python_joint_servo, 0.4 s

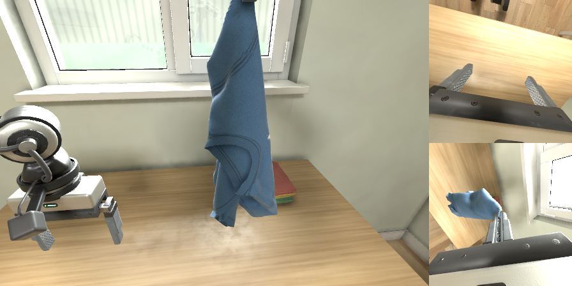R joints 142 24 -87 83 -80 99 -30, 442 -86 1416, 64 1 -77, 77 0 64, 3. L joints 125 49 -125 118 -73 74 -120, 382 203 1042, 0 0 -100, 0 100 0, 110. Torso joints 460. Base. Head -6 29. Camera 131 -9 1361, 87 -9 -48, -10 -100 0
right.servo_j([2.481, 0.415, -1.512, 1.450, -1.391, 1.731, -0.516])
right.gripper.move(0.003)
left.servo_j([2.188, 0.851, -2.181, 2.068, -1.273, 1.287, -2.090])
left.gripper.move(0.110)
torso.move(0.460)
base.move(0.000, 0.000, 0.000)
head.move(-0.098, 0.498)

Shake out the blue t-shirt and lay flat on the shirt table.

right.gripper.move(0.005)
